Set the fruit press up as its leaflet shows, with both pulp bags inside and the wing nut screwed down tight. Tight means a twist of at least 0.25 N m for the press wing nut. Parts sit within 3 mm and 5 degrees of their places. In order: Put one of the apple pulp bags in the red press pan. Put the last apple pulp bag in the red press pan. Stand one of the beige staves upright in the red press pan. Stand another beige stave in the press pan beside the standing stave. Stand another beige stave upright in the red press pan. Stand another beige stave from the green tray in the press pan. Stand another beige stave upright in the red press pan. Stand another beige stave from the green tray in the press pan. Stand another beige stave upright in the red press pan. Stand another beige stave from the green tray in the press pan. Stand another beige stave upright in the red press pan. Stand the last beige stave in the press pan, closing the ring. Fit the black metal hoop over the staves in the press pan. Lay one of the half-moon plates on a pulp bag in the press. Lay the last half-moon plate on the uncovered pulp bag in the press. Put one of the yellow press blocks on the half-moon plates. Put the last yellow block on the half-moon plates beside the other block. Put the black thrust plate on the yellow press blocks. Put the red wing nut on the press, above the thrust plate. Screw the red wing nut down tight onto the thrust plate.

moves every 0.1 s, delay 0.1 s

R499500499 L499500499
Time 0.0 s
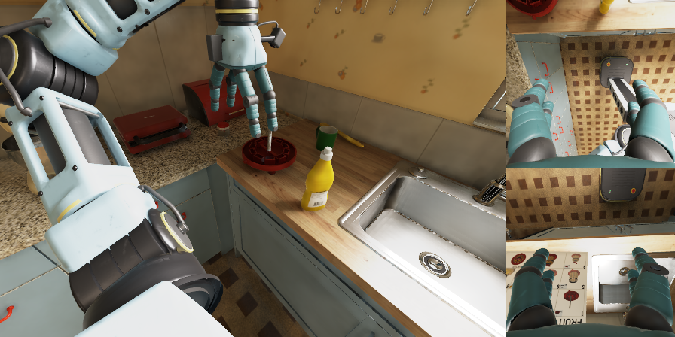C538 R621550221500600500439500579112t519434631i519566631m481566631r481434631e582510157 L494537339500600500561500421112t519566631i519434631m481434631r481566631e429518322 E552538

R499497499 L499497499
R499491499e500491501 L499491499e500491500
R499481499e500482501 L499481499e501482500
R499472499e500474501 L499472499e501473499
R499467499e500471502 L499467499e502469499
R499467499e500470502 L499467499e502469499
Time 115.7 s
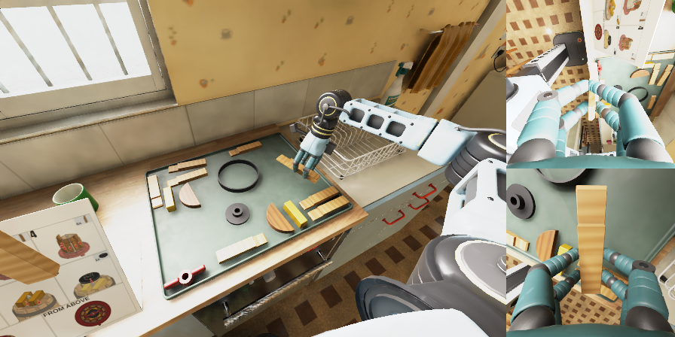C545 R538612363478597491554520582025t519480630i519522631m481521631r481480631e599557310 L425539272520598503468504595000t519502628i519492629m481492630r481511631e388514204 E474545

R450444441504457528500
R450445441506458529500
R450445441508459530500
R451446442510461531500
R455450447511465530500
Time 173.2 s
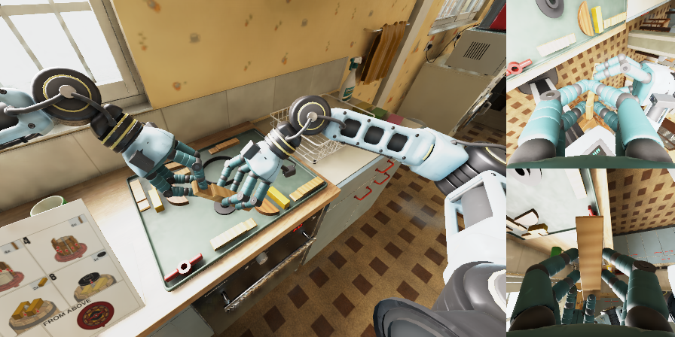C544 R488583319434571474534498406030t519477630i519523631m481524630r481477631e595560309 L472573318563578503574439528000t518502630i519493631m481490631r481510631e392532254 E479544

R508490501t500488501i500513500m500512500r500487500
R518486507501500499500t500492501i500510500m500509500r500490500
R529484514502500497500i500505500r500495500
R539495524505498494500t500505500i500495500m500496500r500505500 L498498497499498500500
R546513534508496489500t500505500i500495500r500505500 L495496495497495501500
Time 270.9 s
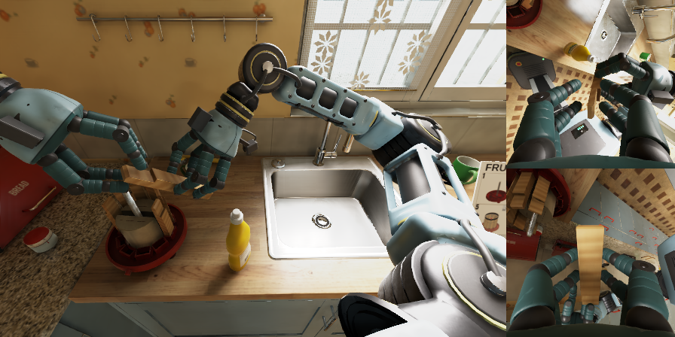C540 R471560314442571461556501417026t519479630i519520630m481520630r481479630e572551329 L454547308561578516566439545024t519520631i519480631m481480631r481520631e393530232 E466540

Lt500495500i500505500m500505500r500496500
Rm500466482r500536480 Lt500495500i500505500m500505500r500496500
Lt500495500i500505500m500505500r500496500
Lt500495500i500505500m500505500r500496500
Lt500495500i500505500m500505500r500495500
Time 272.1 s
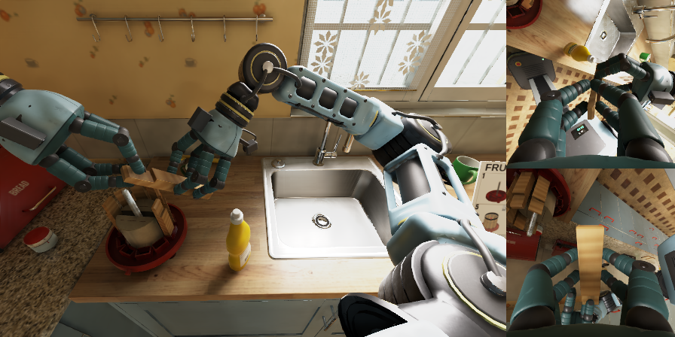C540 R470559314442571461556501417026t519479630i519520630m481520630r481479630e572551329 L454547309561578517566439545000t519505631i519493631m481491631r481513631e393531233 E466540

Rt500498500i500502500m500502500r500498500 Li500532476r500465477
Rt500496500i500504500m500504500r500496500
R503496500t500490500i500510499m500510500r500490500
R507491503t500488500i500512500m500513501r500488500 Lt499480487
R514486507501500499500t500491501m500510501r500491501
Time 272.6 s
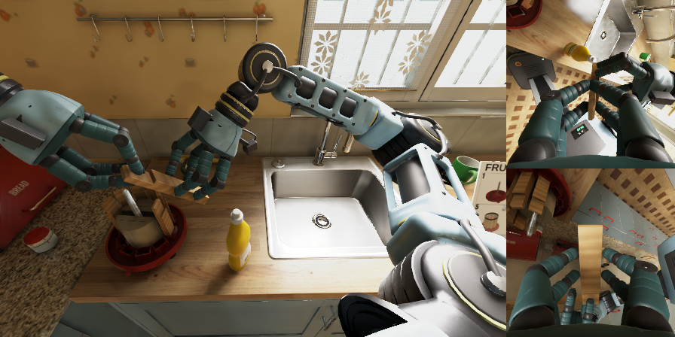C540 R471559314442571461556501417036t519474630i519526630m481525630r481474630e572551329 L454547309561578517566439545000t519504629i519494630m481492630r481512631e393531233 E466540

R524481511502500497500i500505501
R534485512507500491500t500499500 L499500499499498500500t500480487
R543498511513500481500 L497501500495493501500
R551512509519500471500 L491503502489484501500
R557523508523500464500 L484505504482474502500
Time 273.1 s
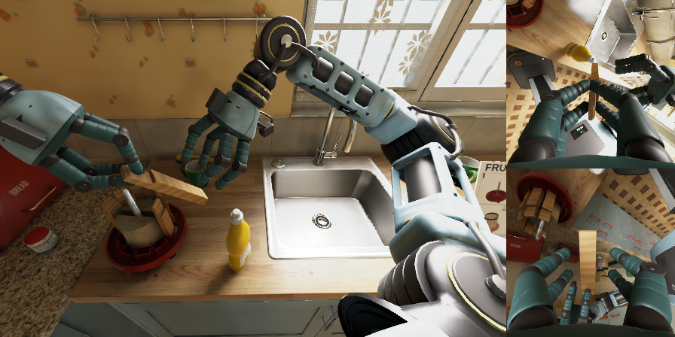C540 R480555318447578466556502417054t519465631i519535631m481535631r481465631e576548328 L453548309560578517565440547000t519504629i519494630m481492630r481512631e393530232 E466540

R557526508524500462500 L476508506476462502500
R553525507523500465500e498490499 L471510507471452503500
R543520506519500471500e499491499 L467511509469444503500e509480497
R531515503514500479500 L466512509469440503500e511479498
R520509502509500486500 L465512510471437503500e512479499
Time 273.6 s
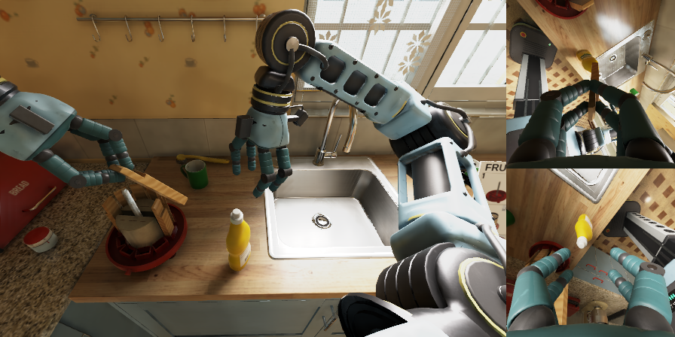C540 R502564323488599493557501418054t519465631i519535631m481535631r481465631e577545327 L444551312549585518530464588000t519504629i519494630m481492630r481512631e395526232 E466540

L465512510474436503500
L464512510477434503500
L464512510479433503500
R500500498 L464512510482432503500
L465512510485432503500
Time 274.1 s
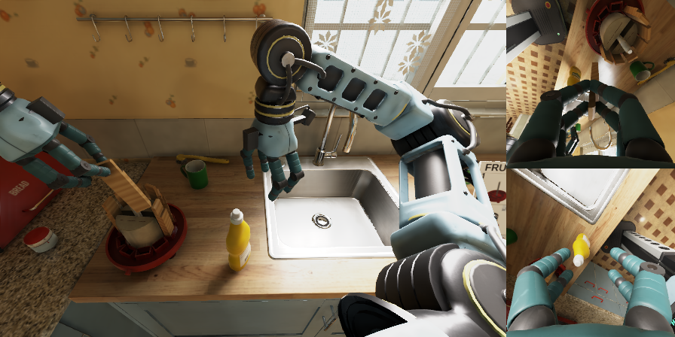C540 R507567324499600500557500418054t519465631i519535631m481535631r481465631e577544326 L431556316531593519456496590000t519504629i519494630m481492630r481512631e399518231 E466540

L465512511488432502500e516487507
L465513511491431502500
L466513510494431502500
L469515509497432503500
L474519507499440503500
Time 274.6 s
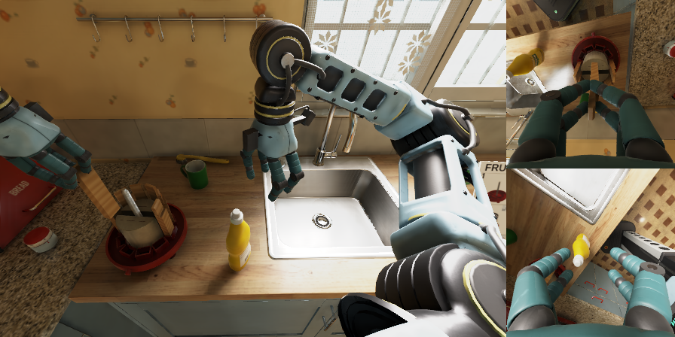C540 R507567324500600500557500418054t519465631i519535631m481535631r481465631e577544327 L415562321508598519400507507000t519504629i519494630m481492630r481512631e405514234 E466540

L478526507501453502500e504505510
L485537505501469501500e498512510
L492548504501483501500e492518510
L498557502e488523509
L503561501e487525510
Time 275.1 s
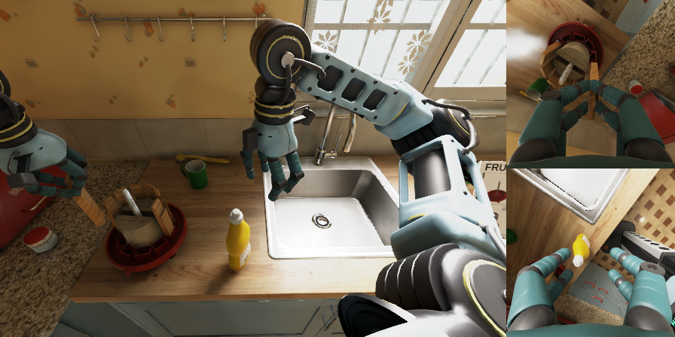C540 R507567324500600500557500418054t519465631i519535631m481535631r481465631e577543327 L406574325493598518414504448000t519504629i519494630m481492630r481512631e406515237 E466540

L504556501
L504546500
L503532499
hold
hold
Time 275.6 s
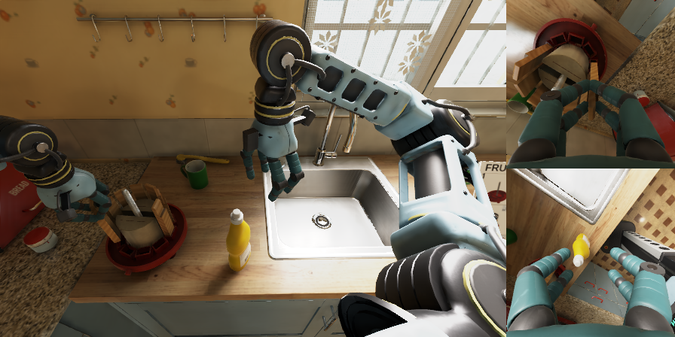C540 R507567324500600500557500418054t519465631i519535631m481535631r481465631e577544326 L407595325492598518416503447000t519504629i519494630m481492630r481512631e403523241 E466540

hold
hold
L500500499
hold
hold
hold
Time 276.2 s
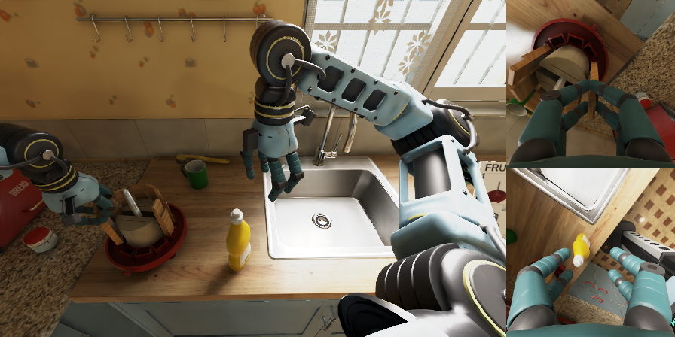C540 R507567324500600500557500418054t519465631i519535631m481535631r481465631e577544326 L408597326492598519415504447000t519504629i519494630m481492630r481512631e403524241 E466540

hold
L500500500501498501500
L501501500
L501503500
L500505499
L500507499
L500507499
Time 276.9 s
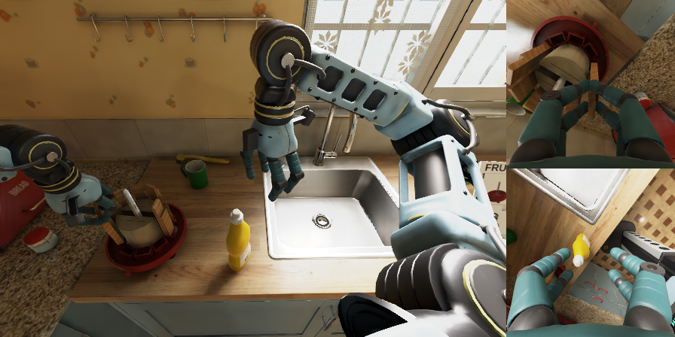C540 R507567324500600500557500418054t519465631i519535631m481535631r481465631e577544326 L408598326491598519416503445000t519504629i519494630m481492630r481512631e403524242 E466540

L500507498
L500507498
L500507498
L500507498
L500507499
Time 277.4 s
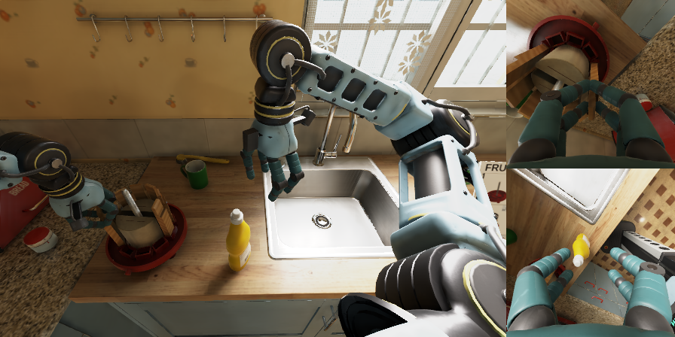C540 R507567324500600500557500418054t519465631i519535631m481535631r481465631e577544326 L408601326491598519416503445000t519504629i519494630m481492630r481512631e403525242 E466540

L500507499
L500507499
L500507498
L500507498
L500505498e498506502
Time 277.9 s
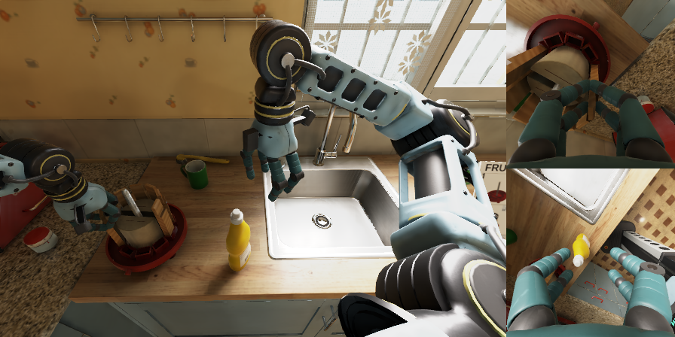C540 R507567324500600500557500418054t519465631i519535631m481535631r481465631e577544326 L408604326491598519416503445000t519504629i519494630m481492630r481512631e403526243 E466540

Le498506501
hold
L499500499500500500500
hold
hold
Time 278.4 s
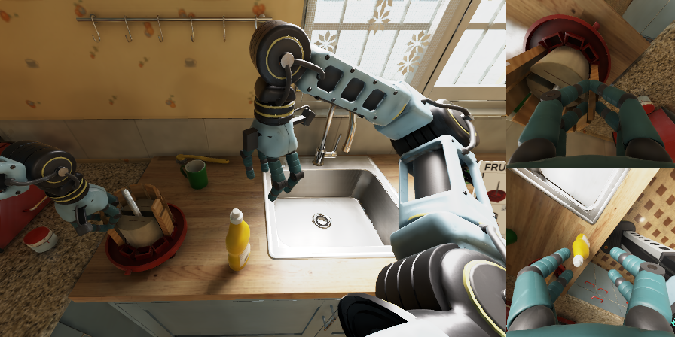C540 R507567324500600500557500418054t519465631i519535631m481535631r481465631e577544327 L407604327491598520416503445000t519504629i519494630m481492630r481512631e402527243 E466540

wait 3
L500500498i500531477
L500499498t500487491i500524484m500525484r500473484
Lt500502498i500505495m500507495r500490494
L500498498t500513502i500489501m500491501r500505500
L500490498t500514502i500486502m500488501r500508500
L501480498500501500500m500488501r500509501
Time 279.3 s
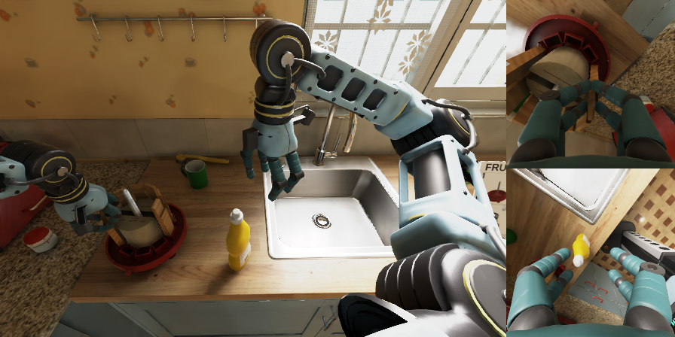C540 R507567324500600500557500418054t519465631i519535631m481535631r481465631e577543326 L408604326491598520416503445000t519509629i519494629m481490630r481513630e402527243 E466540

L504469495499508500500i500492501m500493500r500506500
L508461490499518499500t500505500i500493500m500494500r500505500
L515459483499535499500t500506500i500493500m500495500r500505500
L520460477499550498500
L525461472501562498500
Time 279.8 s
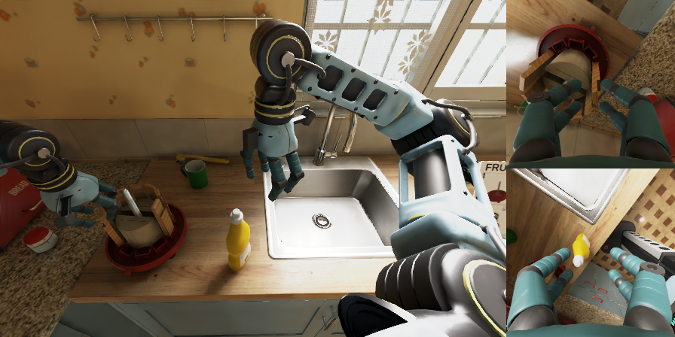C540 R507567324500600500557500418054t519465631i519535631m481535631r481465631e577543326 L409595325493598520411503455026t519521631i519480631m481478631r481522631e401523238 E466540

L527462469503567498500e482500473
L529462468506569498500
L529462468509570498500
L530462468512570498500
L529462468515569498500
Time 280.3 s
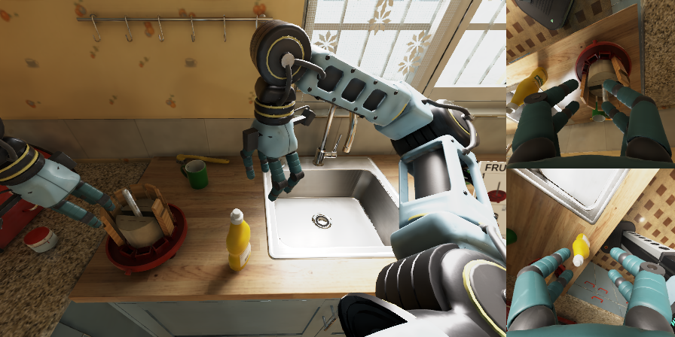C540 R507567324500600500557500418054t519465631i519535631m481535631r481465631e577544327 L421578313515597521411504545034t519525631i519475631m481475631r481525631e394523227 E466540

L529462468518568498500
L529462468521567498500e489510484
L529462469524567498500e490511485
L530463468526566498500e491511487
L530463468529564497500e491513489
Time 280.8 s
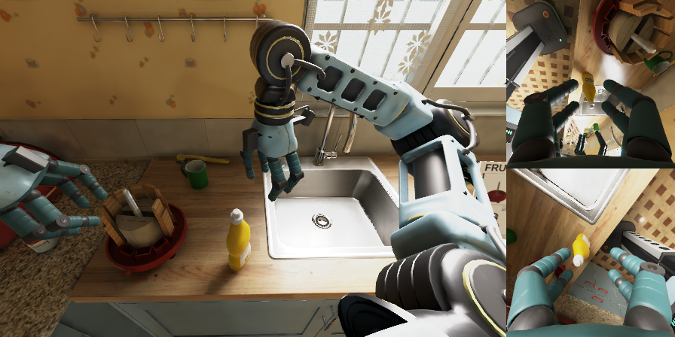C540 R507567324500600500557500418054t519465631i519535631m481535631r481465631e577544327 L433563301536591520483485597034t519525631i519475631m481475631r481525631e388527219 E466540

L529463469531562497500e492513491
L527466471531556496500e493513493
L523471475529548496500e495511495
L518477480523537497500e496509497
L513484486517526498500
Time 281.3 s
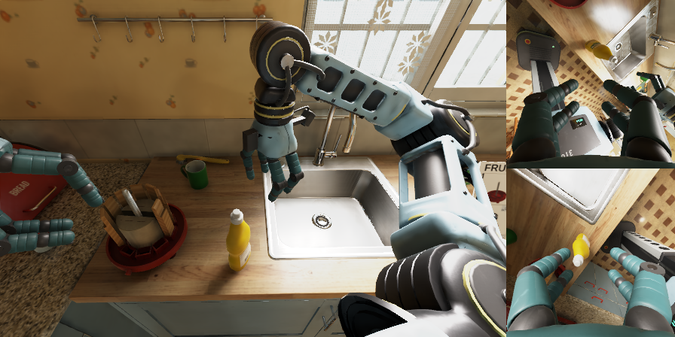C540 R507567324500600500557500418054t519465631i519535631m481535631r481465631e577544327 L445549290555582518554449567034t519525631i519475631m481475631r481525631e385532215 E466540

L508491491510515498500
hold
hold
hold
hold
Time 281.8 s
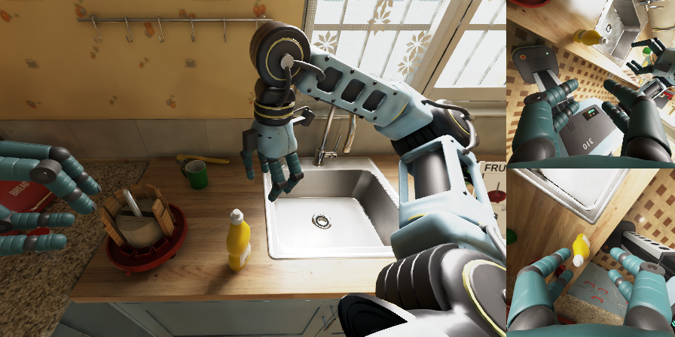C540 R507567324500600500557500418054t519465631i519535631m481535631r481465631e577544327 L448545287561578517565439545034t519525631i519475631m481475631r481525631e384534214 E466540

hold
B499499500
B497497501
L501499499 B494494502
B491491502
B489489503
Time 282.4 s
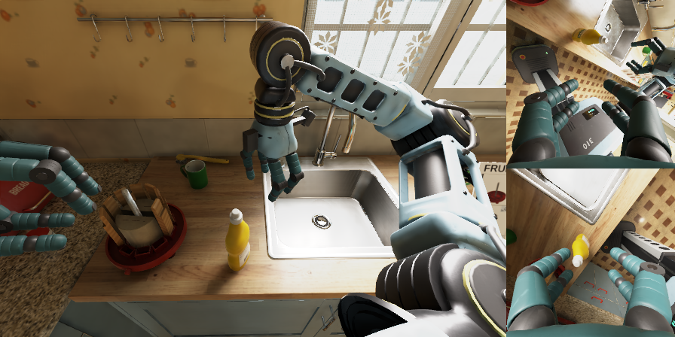C540 R508567324500600500557500418054t519465631i519535631m481535631r481465631e578544326 L448545287561577517565439545034t519525631i519475631m481475631r481525631e385534214 E466540

B487487504
B484485504
B482482505
B480480506
B477477506
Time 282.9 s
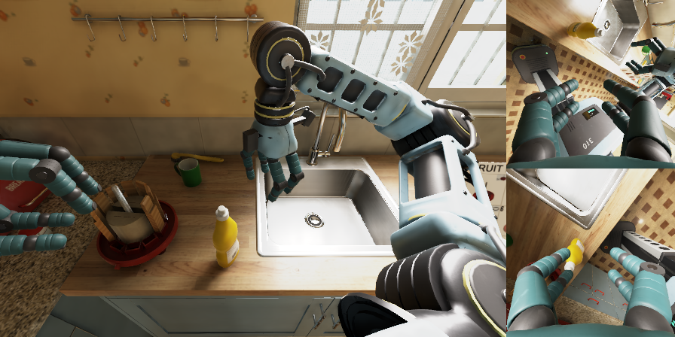C540 R508567324500600500557500418054t519465631i519535631m481535631r481465631e578544327 L448545287561577517565439545034t519525631i519475631m481475631r481525631e385533214 E466540

B475475507
B473473508
B471471508
B468469508
B466466509
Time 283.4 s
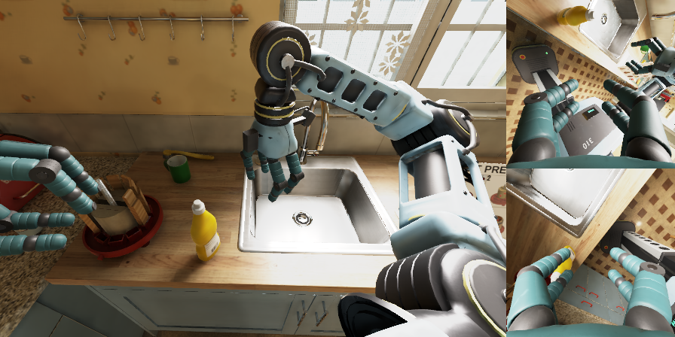C540 R508567324500600500557500418054t519465631i519535631m481535631r481465631e577544327 L448545287561577517565439545034t519525631i519475631m481475631r481525631e385533214 E466540

B465464510
B463463510
B461461511
B459459511
B458457512
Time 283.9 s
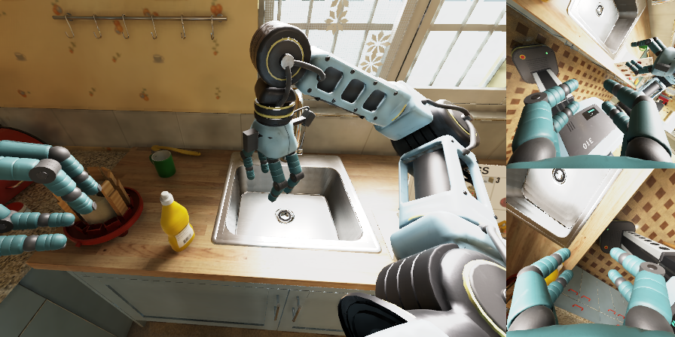C540 R507567324500600500557500418054t519465631i519535631m481535631r481465631e577544327 L448545287561577517565439545034t519525631i519475631m481475631r481525631e385533214 E466540

B456456512
B455455513
B453453513
B452452513
B451451513
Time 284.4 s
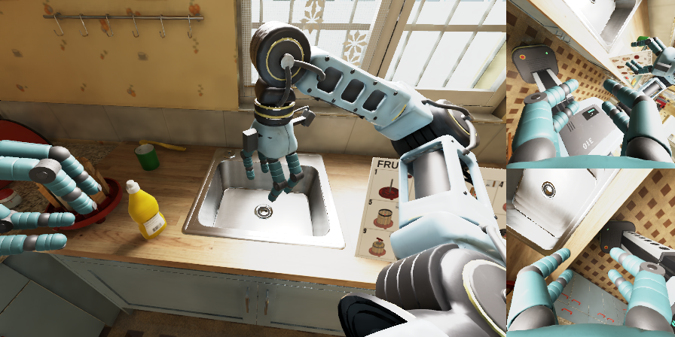C540 R507567324500600500557500418054t519465631i519535631m481535631r481465631e580544326 L448545287561578517565439545034t519525631i519475631m481475631r481525631e388534213 E466540

B450449514
B448448515
B448447515
B447447514
B447446515
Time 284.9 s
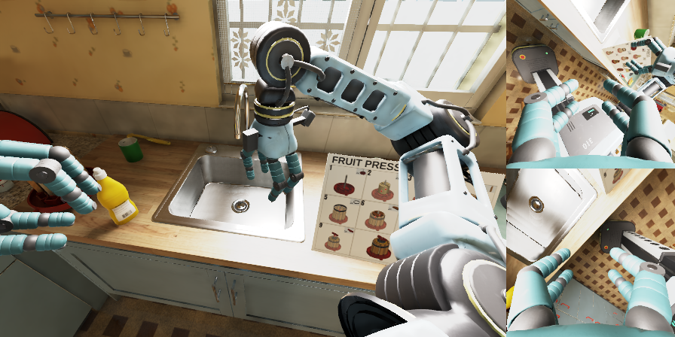C540 R507567324500600500557500418054t519465631i519535631m481535631r481465631e577544327 L448545287561577517565439545034t519525631i519475631m481475631r481525631e385534214 E466540

B446445515
B445445515
B445445515
B445444516
B445444516
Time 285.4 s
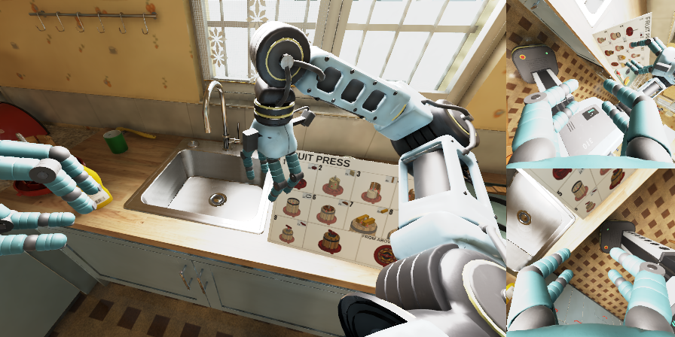C540 R507567324500600500557500418054t519465631i519535631m481535631r481465631e577544327 L448545287561578517565439545034t519525631i519475631m481475631r481525631e385534214 E466540

B444444515
B444444515
B445444515
B446445515
B446445515
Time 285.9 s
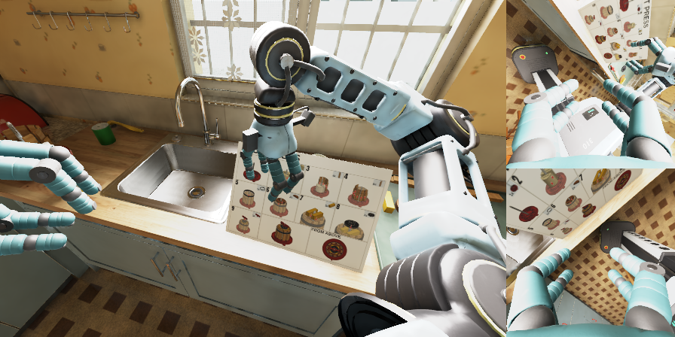C540 R507567324500600500557500418054t519465631i519535631m481535631r481465631e580544326 L448545287561578517565439545034t519525631i519475631m481475631r481525631e389534213 E466540

B446446515
B447446515
B447447515
B448448515
B449449514
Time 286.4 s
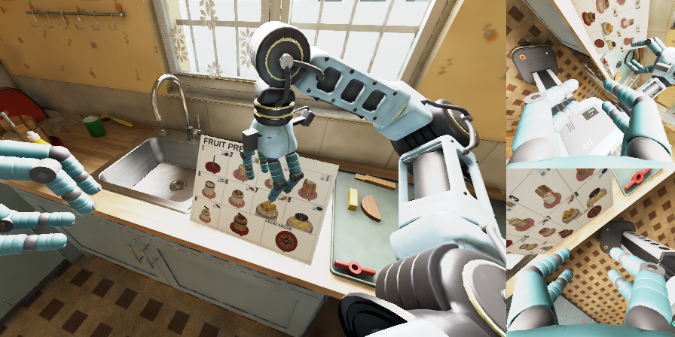C540 R507567324500600500557500418054t519465631i519535631m481535631r481465631e577544327 L448545287561578517565439545034t519525631i519475631m481475631r481525631e385534214 E466540

B451450513
B452451513
B453452513
B454454513
B455455513
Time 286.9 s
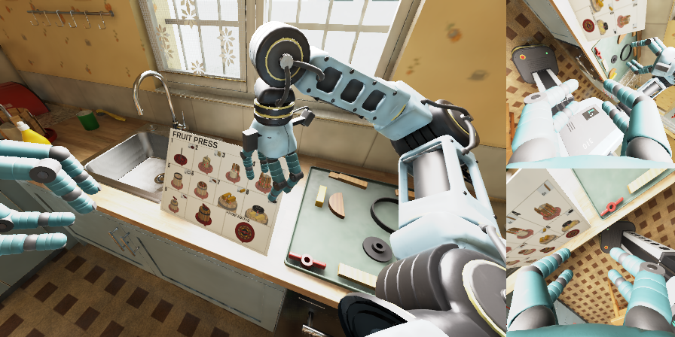C540 R507567324500600500557500418054t519465631i519535631m481535631r481465631e577544327 L448545287561578517565439545034t519525631i519475631m481475631r481525631e384534214 E466540

B456457512
B458458511
B460460511
B462462511
B464464510
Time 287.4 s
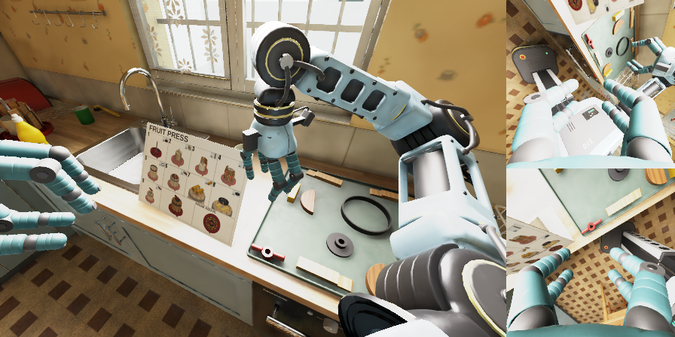C540 R507567324500600500557501418054t519465631i519535631m481535631r481465631e577544327 L448545287561578517565439545034t519525631i519475631m481475631r481525631e384534215 E466540

B466466509
B468467509
B470470509
B472472508
B474474507
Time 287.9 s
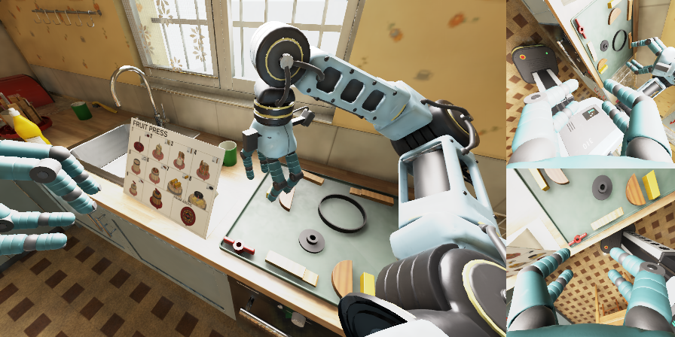C540 R507567324500600500557500418054t519465631i519535631m481535631r481465631e577544327 L448545287561578517565439545034t519525631i519475631m481475631r481525631e384534214 E466540

B476476506
B478479506
B481481505
B483483505
B486486504
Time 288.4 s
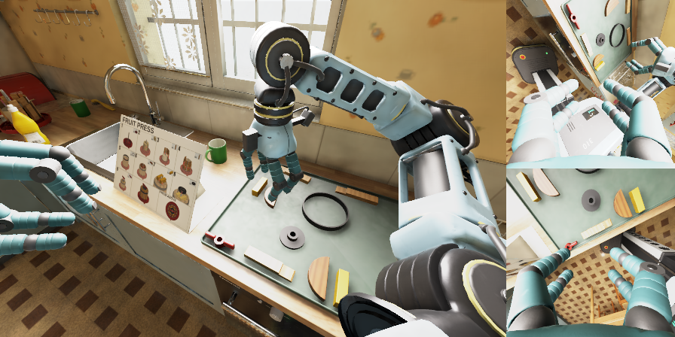C540 R507567324500600500557500418054t519465631i519535631m481535631r481465631e576544327 L448545287561578517565439545034t519525631i519475631m481475631r481525631e384534214 E466540

B488488503
B491490503
B493493502
B495496501
hold
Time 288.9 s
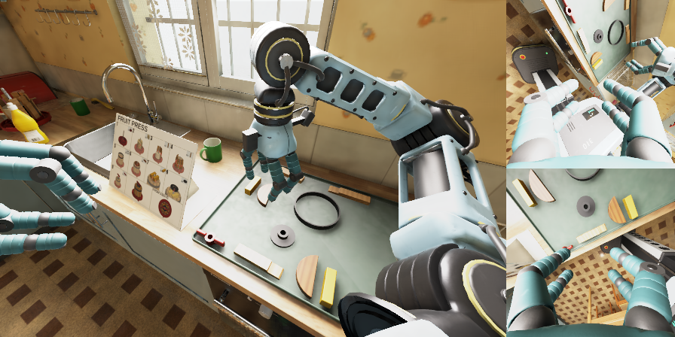C540 R507567324500600500557500418054t519465631i519535631m481535631r481465631e576544327 L448545287561578517565439545034t519525631i519475631m481475631r481525631e384534214 E466540

hold
hold
hold
hold
hold
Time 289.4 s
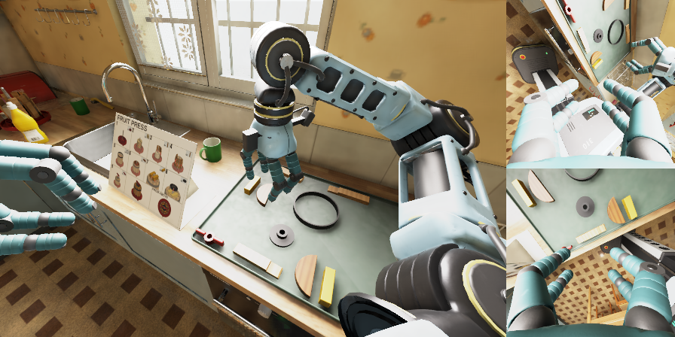C540 R507567324500600500557500418054t519465631i519535631m481535631r481465631e577544327 L448545287561577517565439545034t519525631i519475631m481475631r481525631e385534214 E466540

R505502503500497500500t500505500i500495500m500495500r500505500
R509506510500493500500
R519512522500485500500t500505500i500495500m500495500r500505500
R528519534500478500500t500501500i500499500m500499500r500502500
R539525547500471500500t500506499i500490498m500490498r500511498
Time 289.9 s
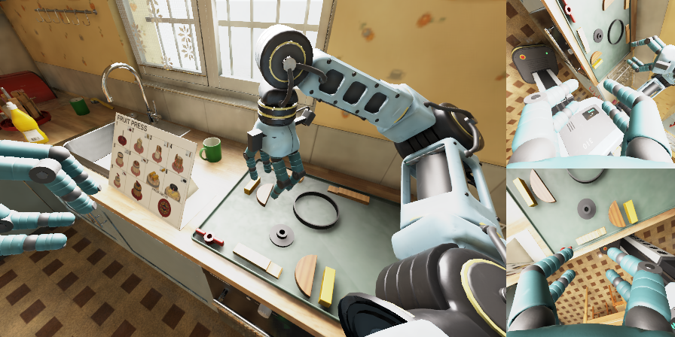C540 R510569327500600500562500422045t519469631i519531631m481531631r481469631e580545326 L448545287561577517565439545034t519525631i519475631m481475631r481525631e385534214 E466540

R546530555501465500500t500503500i500497500m500497500r500503500
R551533561501461500500t500507499i500489498m500489498r500511498
R553535563502459499500t500499501i500502501m500502501r500498501
R554536564502459499500
R554536564502459499500r500495501
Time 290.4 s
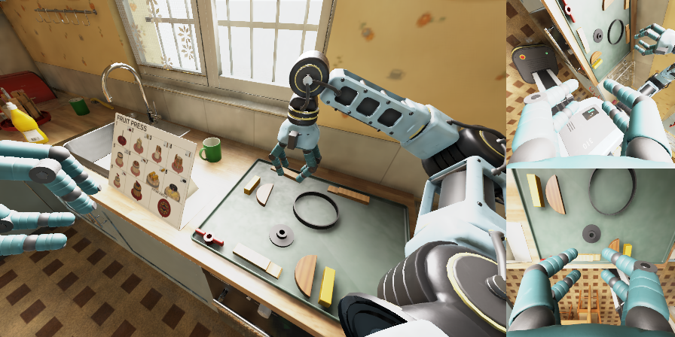C540 R526580348499600499591500458032t519475630i519523630m481523630r481477631e591551318 L448545287561578517565439545034t519525631i519475631m481475631r481525631e384534214 E466540

R555536563502459499500t500499500
R557537560502458500500i500501500m500501500
R561540552502457500500
R565544543502457500500
R569548530502457499500
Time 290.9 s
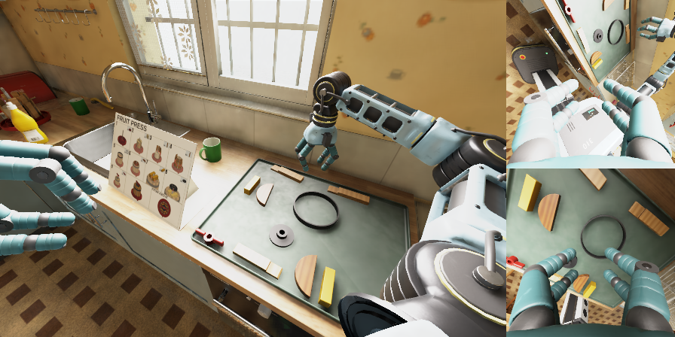C540 R548595373499600498599501514039t519472631i519527631m481528631r481473631e595554314 L448545287561578517565439545034t519525631i519475631m481475631r481525631e384534214 E466540

R573550519503458499500
R574551512502458499500
R574550508502459500500
R568546506502462500500
R560541505502467500500
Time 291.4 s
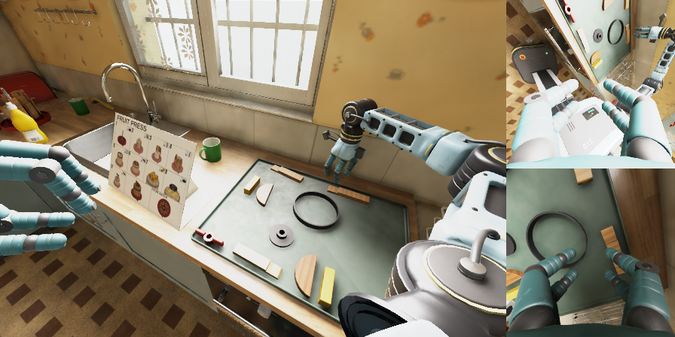C540 R575615383499600499575501566039t519472631i519527631m481528631r481472631e599555310 L448545287561578517565439545034t519525631i519475631m481475631r481525631e384534214 E466540

R546531503501474499500
R532521502501482499500
R518511501
R508505500501495499500
hold
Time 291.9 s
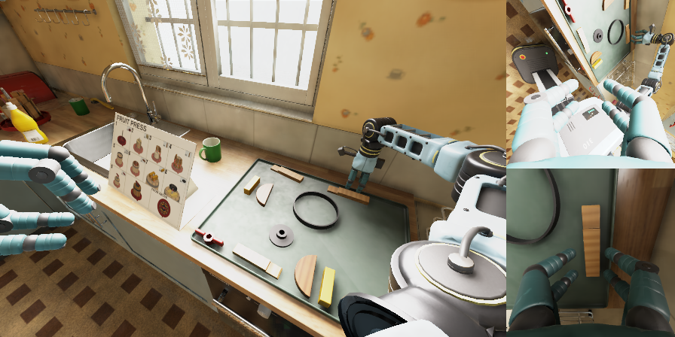C540 R593628384500600499549501587039t519472631i519527631m481528631r481472631e599556310 L448545287561578517565439545034t519525631i519475631m481475631r481525631e384534214 E466540

R501500498
hold
hold
R499505498
R499512498
R499519497
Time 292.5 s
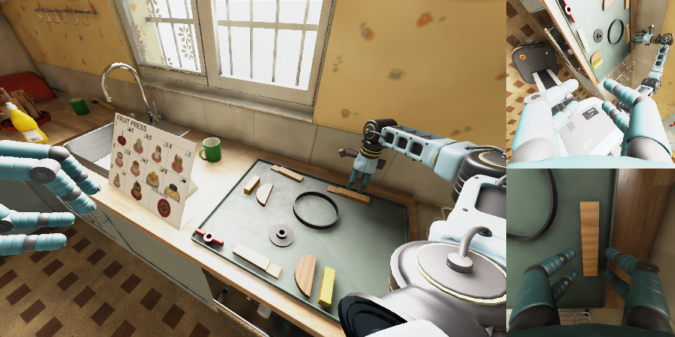C540 R594629385500600500547500588039t519472631i519527631m481528631r481472631e599556310 L448545287561578517565439545034t519525631i519475631m481475631r481525631e384534214 E466540

R500522497501499501500
R500523497
R500522498
R500519498
R499516499
